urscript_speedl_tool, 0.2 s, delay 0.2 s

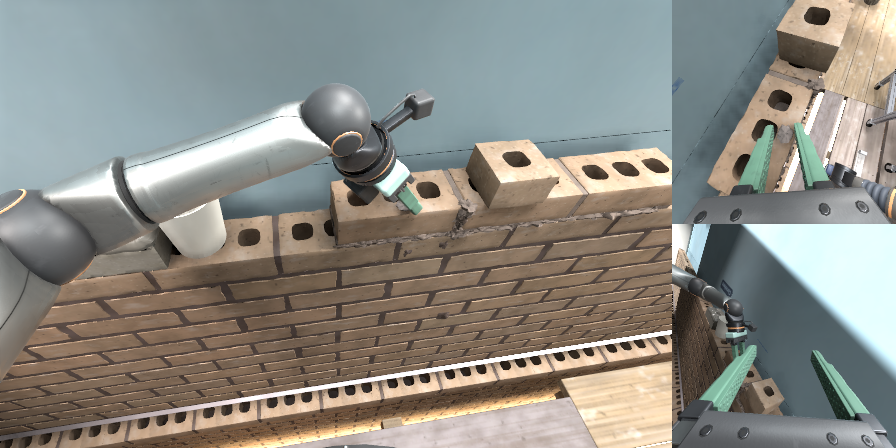R 355 115 266, -80 7 59, 51 -43 74, 80. L 105 380 369, 46 82 34, 59 0 -80, 29. Camera 1375, 0 76 64, 100 0 0

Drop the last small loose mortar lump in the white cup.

speedl(in_tool([0.000, 0.000, 0.000, 0.00, 0.00, 0.00]), a=5) # right
rq_move(0) # right
speedl(in_tool([-0.001, -0.001, 0.000, 0.00, 0.00, 0.00]), a=5) # left
rq_move(176) # left
